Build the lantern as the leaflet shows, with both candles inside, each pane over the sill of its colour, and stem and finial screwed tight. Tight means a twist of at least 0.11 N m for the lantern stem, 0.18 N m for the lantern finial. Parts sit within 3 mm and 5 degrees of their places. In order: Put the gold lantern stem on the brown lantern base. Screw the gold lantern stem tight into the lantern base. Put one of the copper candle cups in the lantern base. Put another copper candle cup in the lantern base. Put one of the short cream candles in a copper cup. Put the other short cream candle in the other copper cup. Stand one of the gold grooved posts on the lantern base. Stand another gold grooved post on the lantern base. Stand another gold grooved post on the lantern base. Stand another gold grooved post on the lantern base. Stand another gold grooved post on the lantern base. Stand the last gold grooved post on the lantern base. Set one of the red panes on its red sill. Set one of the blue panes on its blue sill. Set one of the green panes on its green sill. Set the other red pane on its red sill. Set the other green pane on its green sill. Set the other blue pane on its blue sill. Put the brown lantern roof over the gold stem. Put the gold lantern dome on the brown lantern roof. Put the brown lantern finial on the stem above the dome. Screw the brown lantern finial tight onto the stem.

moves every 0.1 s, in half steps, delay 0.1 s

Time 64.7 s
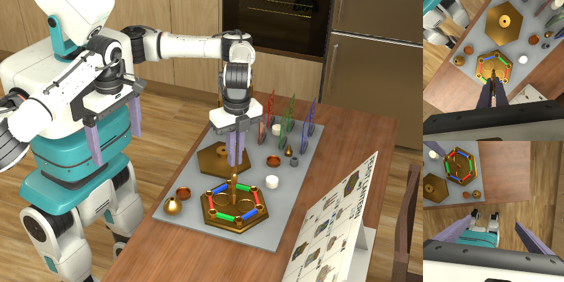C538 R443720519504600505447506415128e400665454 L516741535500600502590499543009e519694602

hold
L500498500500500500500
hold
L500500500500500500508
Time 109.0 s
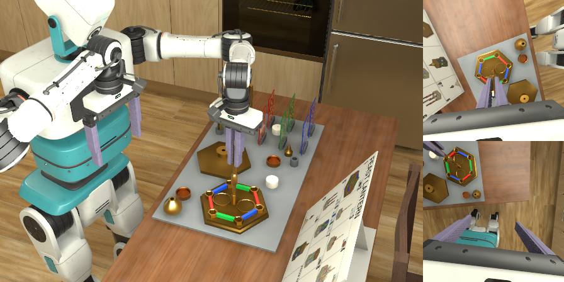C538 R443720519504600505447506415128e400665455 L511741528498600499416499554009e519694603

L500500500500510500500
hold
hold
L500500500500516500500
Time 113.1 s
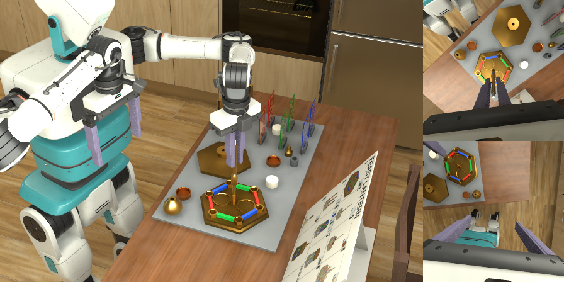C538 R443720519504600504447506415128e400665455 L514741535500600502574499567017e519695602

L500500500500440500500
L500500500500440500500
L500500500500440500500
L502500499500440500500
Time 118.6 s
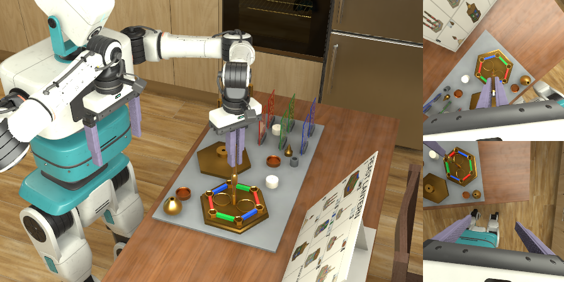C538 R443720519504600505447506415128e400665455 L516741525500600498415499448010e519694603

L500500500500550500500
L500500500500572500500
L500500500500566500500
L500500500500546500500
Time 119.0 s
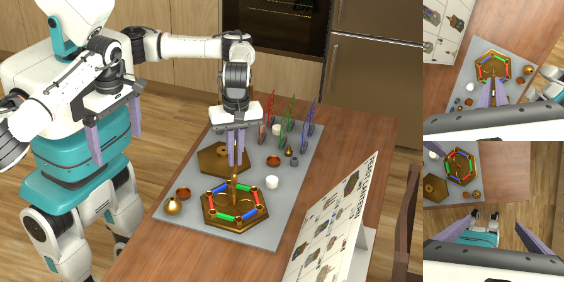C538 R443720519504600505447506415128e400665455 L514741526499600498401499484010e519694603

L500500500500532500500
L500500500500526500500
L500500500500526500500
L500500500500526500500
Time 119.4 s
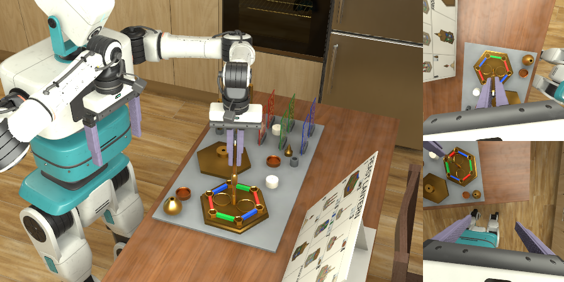C538 R443720519504600504447506415128e400665455 L513741526499600498400499509010e519695603

L500500500500526500500
L500500500500526500500
L500500500500526500500
L500500500500490500500
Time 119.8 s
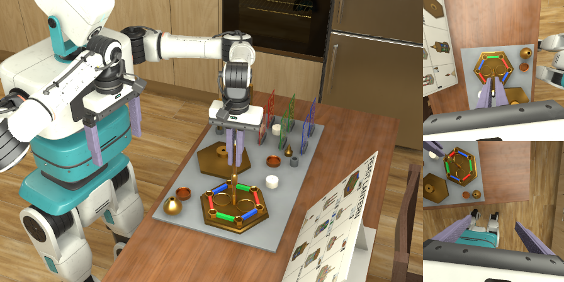C538 R443720519504600504447506415128e400665455 L512741527498600498404499528010e519695603

hold
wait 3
L500500500500500500507
hold
hold
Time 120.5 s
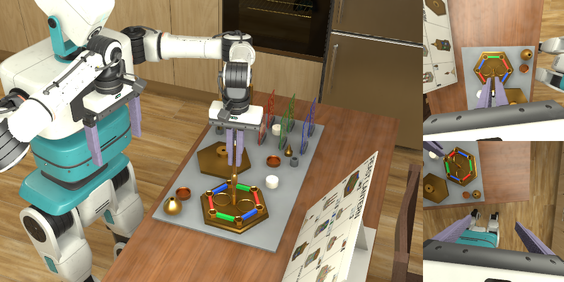C538 R443720519504600505447506415128e400665455 L512741527498600498402499522010e519695603

hold
hold
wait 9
L500500500500486500500
L500500500500462500500
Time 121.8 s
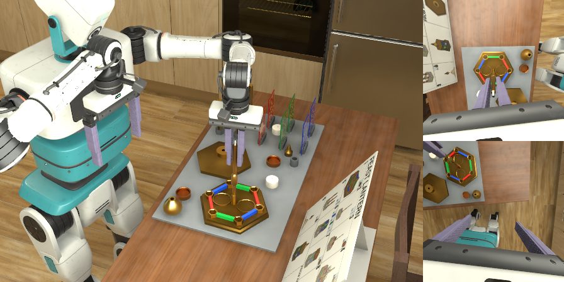C538 R443720519504600504447506415128e400665455 L512741527498600498402499521017e519695603

L500500500500444500500
L500500500500440500500
L500500500500440500500
L500500500500440500500
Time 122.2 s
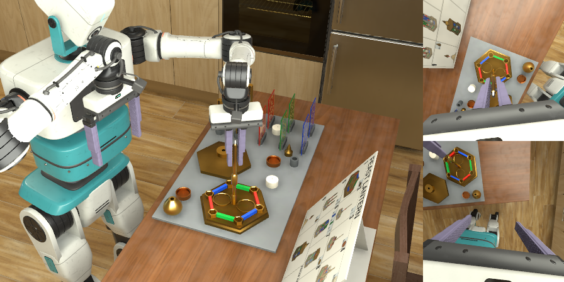C538 R443720519504600504447506415128e400665455 L514741526499600498402499480017e519695603

L500500500500454500500
L500500500500478500500
hold
hold
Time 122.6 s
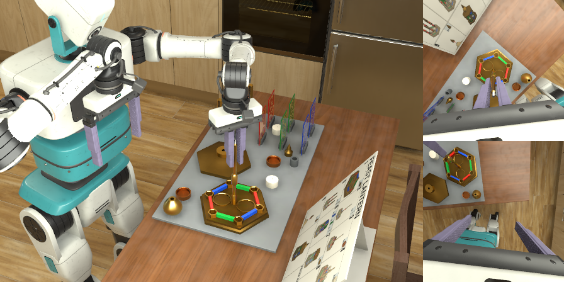C538 R443720519504600504447506415128e400665455 L515741525500600498411499454017e519695603

hold
hold
hold
hold
L500500500500500500493
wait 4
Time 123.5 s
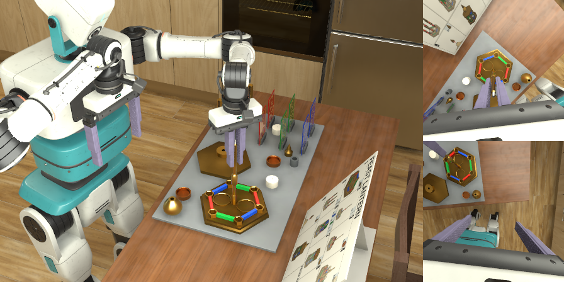C538 R443720519504600504447506415128e400665455 L515741525500600498411499454010e519695603

L500500500500500500497
hold
L500500500500500500497
L500500500500500500497
L500500500500500500497
L500500500500500500497
L500500500500500500497
L500500500500500500497
L500500500500500500497
L500500500500500500497
L500500500500500500497
L500500500500500500497
L500500500500500500497
L500500500500500500497
L500500500500500500497
L500500500500500500497
L500500500500500500497
L500500500500500500497
L500500500500500500497
L500500500500500500497
L500500500500500500497
L500500500500500500497
L500500500500500500497
L500500500500500500497
L500500500500504500497
L500500500500514500497
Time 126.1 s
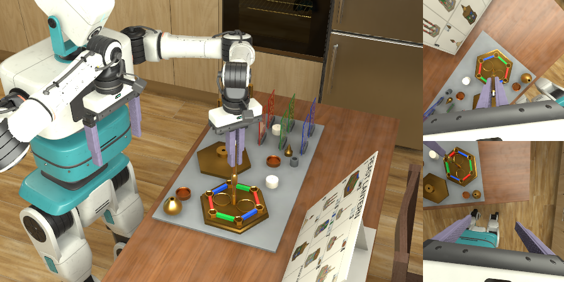C538 R443720519504600504447506415128e400665455 L515741525500600498411499455009e519695603

L500500500500520500500
L500500500500518500500
L500500500500512500500
L500500500500510500500
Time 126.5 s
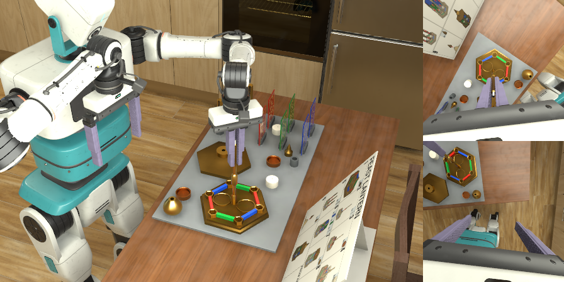C538 R443720519504600504447506415128e400665455 L515741525500600498406499466009e519695603

L500500500500508500497
L500500500500508500497
L500500500500508500497
L500500500500508500497
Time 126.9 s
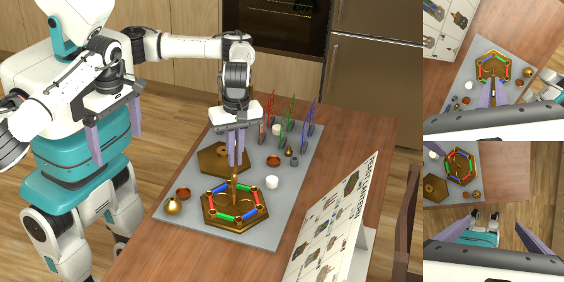C538 R443720519504600504447506415128e400665455 L514741526499600498404499471009e519695603

L500500500500508500497
L500500500500508500500
L500500500500498500497
L500500500500494500497
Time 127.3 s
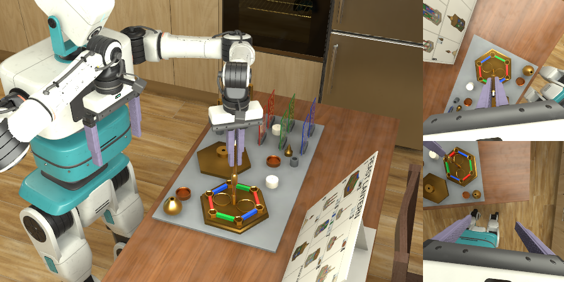C538 R443720519504600505447506415128e400665455 L514741526499600498403499476009e519695603

hold
L500500500500498500497
L500500500500498500497
L500500500500500500514
L500500500500500500508
hold
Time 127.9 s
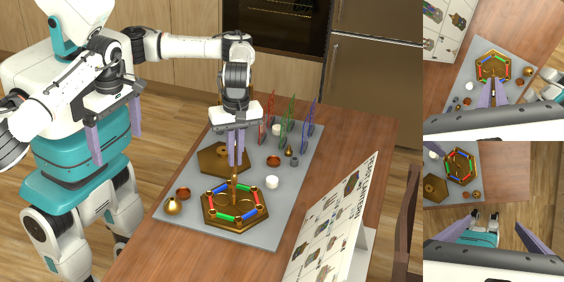C538 R443720519504600505447506415128e400665455 L514741526499600498404499474009e519695603

hold
hold
hold
hold
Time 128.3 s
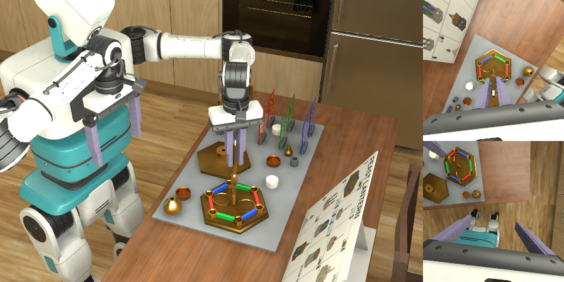C538 R443720519504600504447506415128e400665455 L514741526499600498404499474017e519695603

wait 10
L500500500500492500500
L500500500500478500500
L500500500500468500500
L500500500500472500500
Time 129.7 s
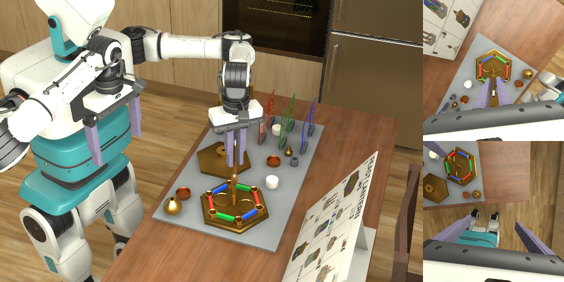C538 R443720519504600504447506415128e400665455 L515741525500600498407499463017e519695603

hold
hold
L500500500500500500500
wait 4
L500500500500500500483
hold
hold
hold
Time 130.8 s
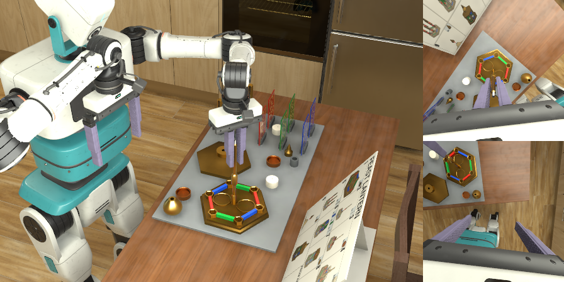C538 R443720519504600504447506415128e400665455 L515741525500600498411499455017e519695603

hold
hold
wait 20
L500500500500504500500
L500500500500514500500
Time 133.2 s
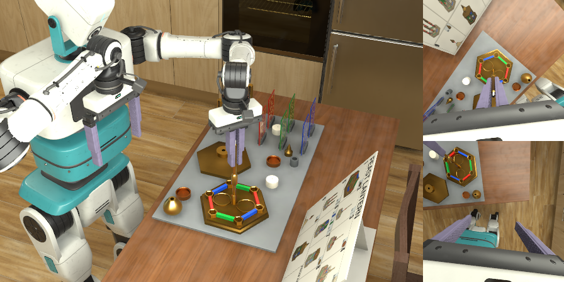C538 R443720519504600504447506415128e400665455 L515741525500600498411499455009e519695603

L500500500500520500500
L500500500500518500500
L500500500500500500500
hold
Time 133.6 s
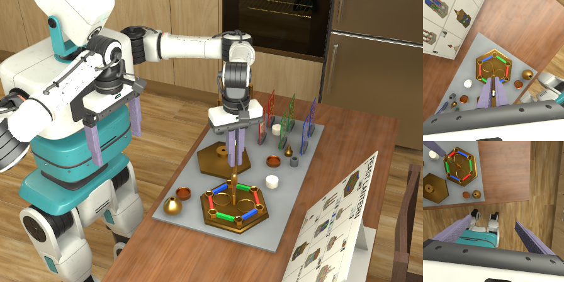C538 R443720519504600504447506415128e400665455 L515741525500600498406499465009e519695603

hold
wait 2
L500500500500498500514
L500500500500498500508
hold
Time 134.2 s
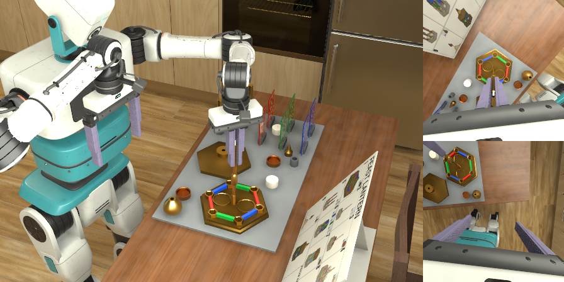C538 R443720519504600504447506415128e400665455 L515741525500600498407499462010e519695603

hold
hold
hold
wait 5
L498500507500500500539
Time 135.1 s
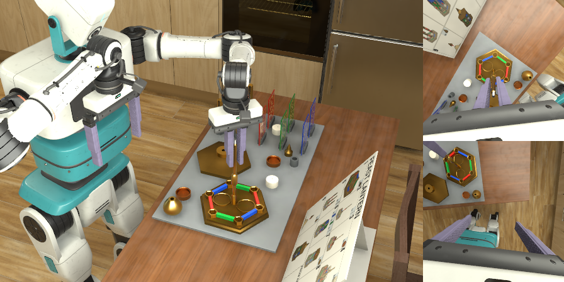C538 R443720519504600504447506415128e400665455 L515741525500600498408499462017e519695603

L494500515e502488516
L490500526e503480530
L488498537e503476540
L499500551e503478556
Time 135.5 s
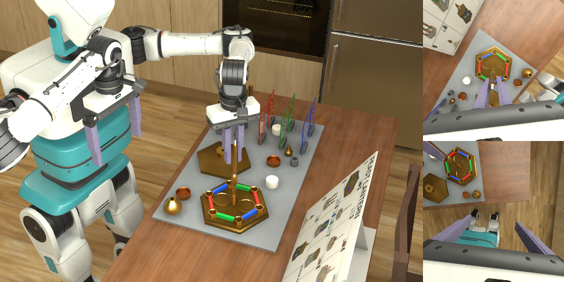C538 R443720519504600505447506415128e400665455 L513741530500600498408499462030e520692607

L514500560
L534504560504500502500
L547508555508500504500
L553510552509498505500
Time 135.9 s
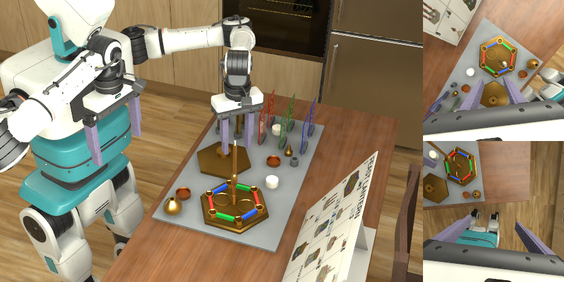C538 R443720519504600505447506415128e400666455 L517741541500600498408499462056e520690619

L553512552511498504500
L551520549510498503500
L548530549510498503500
L546538550511498504500
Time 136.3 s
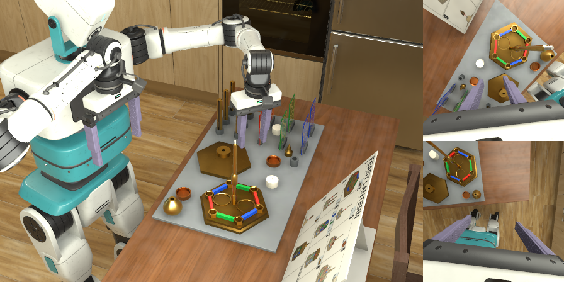C538 R443720519504600505447506415128e400666455 L528745552496600505408498460056e520692625

L544540550511498504500
L541542549510498503500
L541544549510500503500
L542542548510500503500
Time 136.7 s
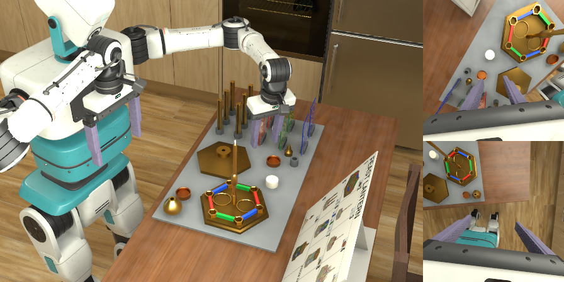C538 R443720519504600505447506415128e400666455 L539755565492599514409498459056e520696629

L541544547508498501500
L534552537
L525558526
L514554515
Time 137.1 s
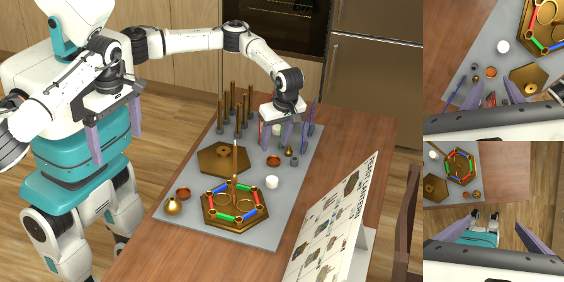C538 R443720519504600504447506415128e400666455 L547766574490598518409499458056e519700632

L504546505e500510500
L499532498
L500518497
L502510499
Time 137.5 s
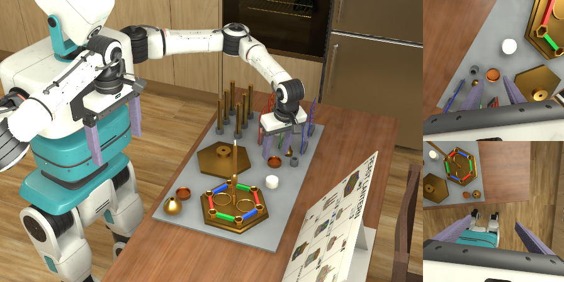C538 R443720519504600505447506415128e400665454 L548775575491598518409499458056e519703632

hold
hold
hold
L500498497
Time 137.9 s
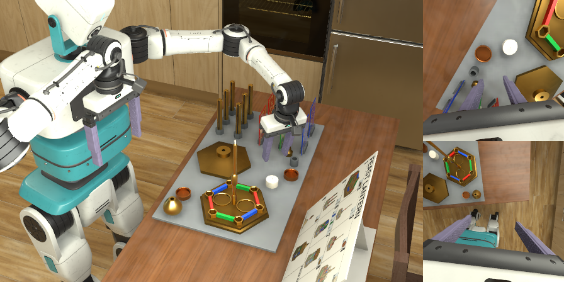C538 R443720519504600505447506415128e400665454 L548776575491598518409499458056e519703632

L504498492
L511498484
L517498477501500502500
L521496468
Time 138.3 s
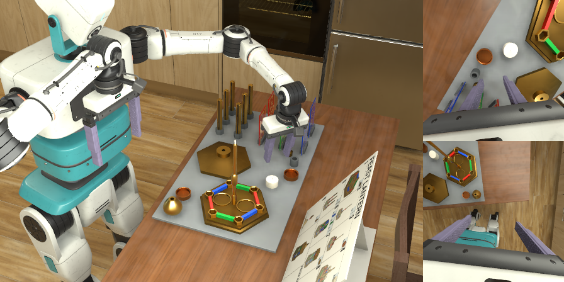C538 R443720519504600504447506415128e400665454 L550776572491598518409499458056e520703630

L525496463
L526498462502500499500
L525500463
L521508471
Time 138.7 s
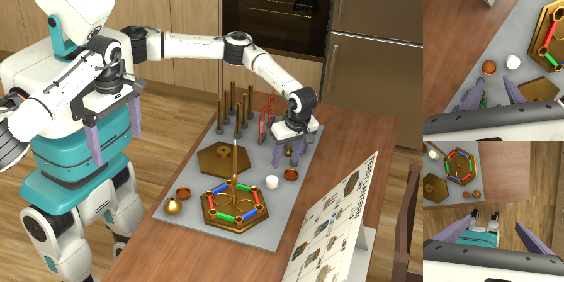C538 R443720519504600504447506415128e400665454 L555775564490598519409499458056e521703619

L517514479
L510514487
L505510494
L502506496
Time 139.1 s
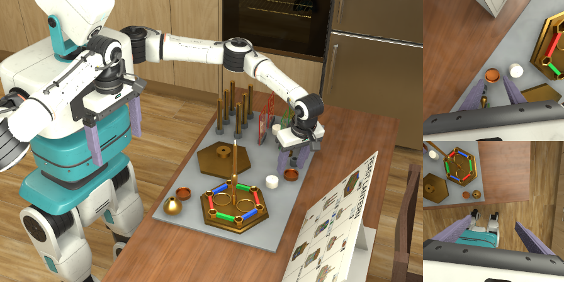C538 R443720519504600504447506415128e400665454 L558778560490598520409499458056e520704611

hold
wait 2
L500502500
L500504500
L502508499
